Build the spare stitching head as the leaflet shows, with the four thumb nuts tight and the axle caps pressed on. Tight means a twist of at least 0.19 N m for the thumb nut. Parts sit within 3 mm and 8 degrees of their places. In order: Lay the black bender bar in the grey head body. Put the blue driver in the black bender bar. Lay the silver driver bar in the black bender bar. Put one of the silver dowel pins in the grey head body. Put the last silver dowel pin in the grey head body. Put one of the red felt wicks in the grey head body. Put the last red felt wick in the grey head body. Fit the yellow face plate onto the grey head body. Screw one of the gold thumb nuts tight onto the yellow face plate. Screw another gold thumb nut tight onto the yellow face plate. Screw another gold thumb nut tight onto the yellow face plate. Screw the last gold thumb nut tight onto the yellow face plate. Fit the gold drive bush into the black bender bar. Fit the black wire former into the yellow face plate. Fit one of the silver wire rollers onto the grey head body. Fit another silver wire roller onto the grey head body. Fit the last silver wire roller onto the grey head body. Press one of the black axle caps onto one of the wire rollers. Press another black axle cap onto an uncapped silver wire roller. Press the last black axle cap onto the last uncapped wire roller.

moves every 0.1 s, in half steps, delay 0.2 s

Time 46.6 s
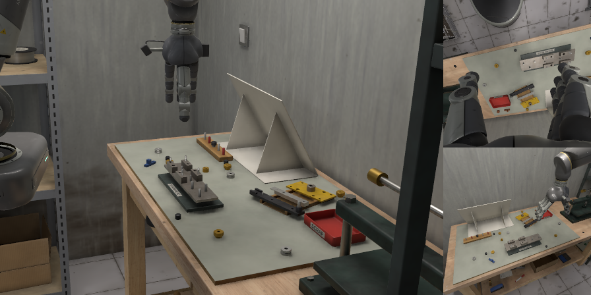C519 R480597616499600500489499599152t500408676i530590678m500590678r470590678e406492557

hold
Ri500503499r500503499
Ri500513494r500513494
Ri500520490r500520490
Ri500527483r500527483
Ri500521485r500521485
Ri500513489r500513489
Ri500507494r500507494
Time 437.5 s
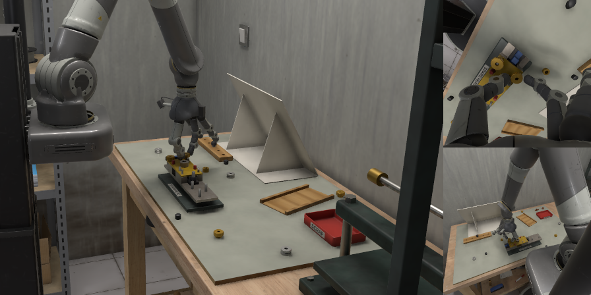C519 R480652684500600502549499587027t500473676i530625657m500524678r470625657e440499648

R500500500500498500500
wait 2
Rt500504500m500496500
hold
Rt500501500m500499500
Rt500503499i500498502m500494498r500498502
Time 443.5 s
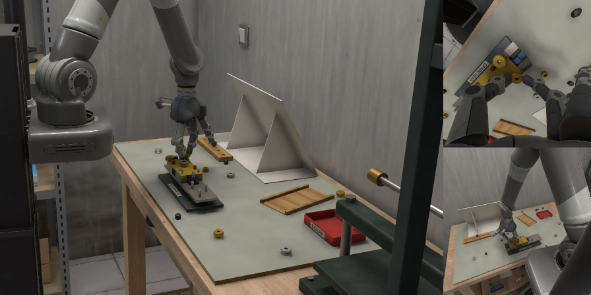C519 R479652684499600501541499591020t500477675i530619662m500520677r470618662e441500647

R500498500500540500500i500492505r500492505
R500500500500554500500t500508497i500492505r500492505
R500500500500566500500i500492505m500487496r500492505
R500498500500572500500i500492504r500492505
R500498500500574500500
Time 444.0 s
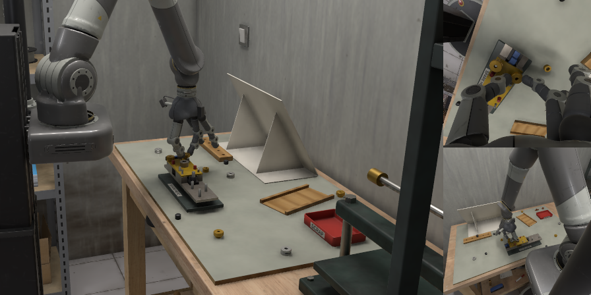C519 R479652683499600501567499574019t500477675i530606671m500520677r470606670e439500649

R500500500500574500500t500509497i500496502m500488496r500496502e477502520
R500500500500572500500i500496502e475502521
R500500500500570500500
R500500500500566500500
R500500500500556500500r500498500
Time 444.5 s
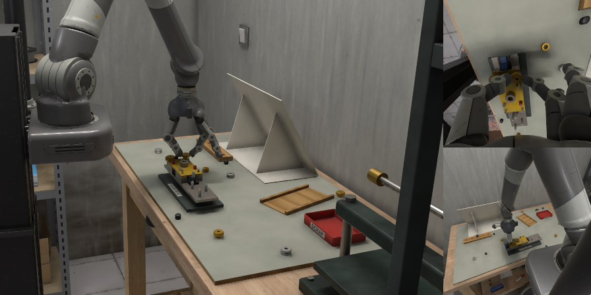C519 R478652682500600501600500505019t500477675i530596676m500520677r470597676e433500655

R500500500500540500500
R500498500500528500500
hold
R500500500
hold
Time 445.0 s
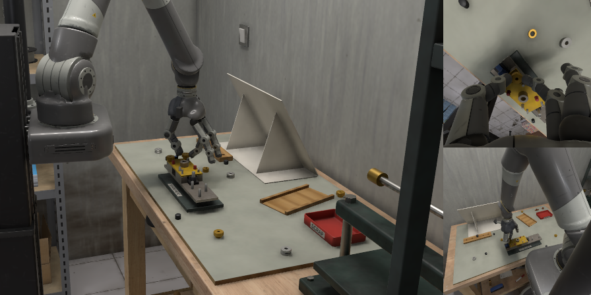C519 R478652681500600501594500465019t500477675i530595676m500520677r470595676e430501657

hold
Rt500506498m500491497r500499500
Rt500502499m500497499r500499500
Rt500499500m500501500r500501500
Rt500498500m500502500r500501500
Rt500498500
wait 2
R500500500500488500500i500505497m500501500r500505498
R500500500500474500500i500517491r500515492
R500500500500460500500t500499500i500519489m500502500r500517490
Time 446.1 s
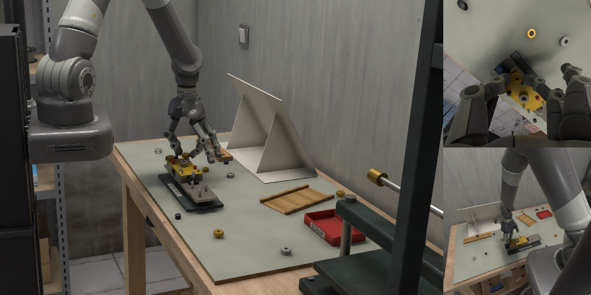C519 R478652681500600501594500465024t500475675i530595676m500522678r470596676e431501657

R500500500500448500500i500516489r500516490
R500500500501436498500i500512491r500514490
R501500498501428498500i500510492r500511492
R500500497500426500500i500507494r500507494
R498500499500426500500
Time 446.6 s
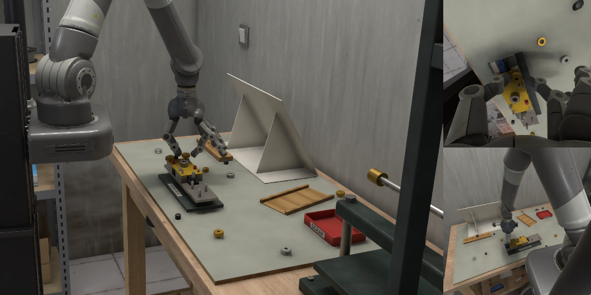C519 R479652682501600502599499514027t500474675i530619662m500524678r470619662e434500653

R500500500500428500500i500502498r500502498
R500500500500430500500
R500498500500436500500
R500498500500444500500
R500500500500458500500
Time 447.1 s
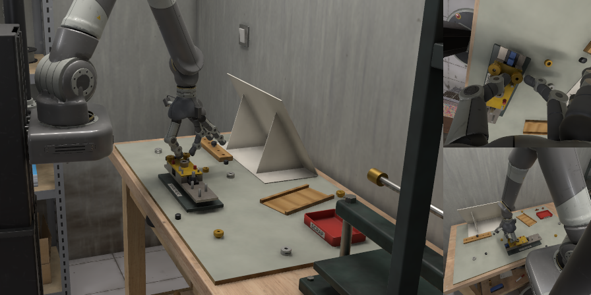C519 R479652683500600502566499575027t500474675i530624657m500524678r470624657e439499648

R500500500500474500500
R501500498500488500500
R500500500
hold
hold
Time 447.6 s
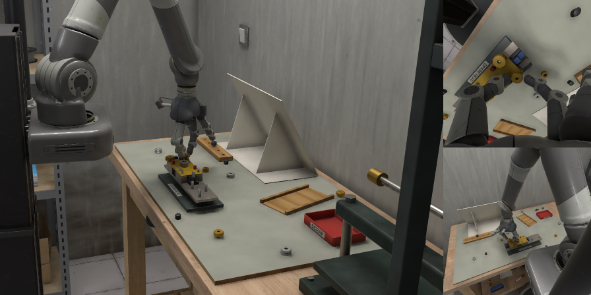C519 R479652684499600502541499591027t500474675i530624657m500524678r470625657e441499646

Rt500504500m500496500
hold
Rt500501500m500499500
Rt500502500i500499501m500496499r500499501
Rt500505498i500494505m500491497r500493506
Rt500508497i500493506m500486495
R500500500500502500500t500508497i500492506r500492506
R500500500500512500500t500509497i500492506r500492506
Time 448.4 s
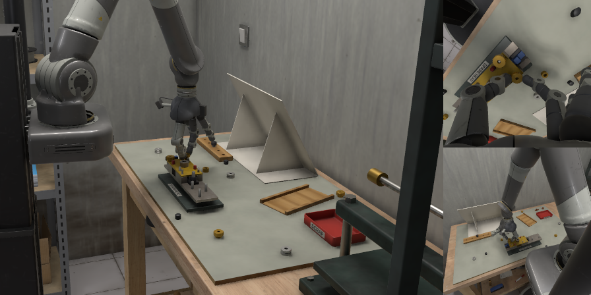C519 R479652684499600502542499591020t500477675i530620661m500520677r470620661e441499646

R498500499500526500500i500492506m500487496r500492506
R498500499500540500500i500492505r500492505
R500500500500552500500i500492505r500492505
R500500500500564500500i500492505r500492505
R500500500500572500500i500492505r500492505
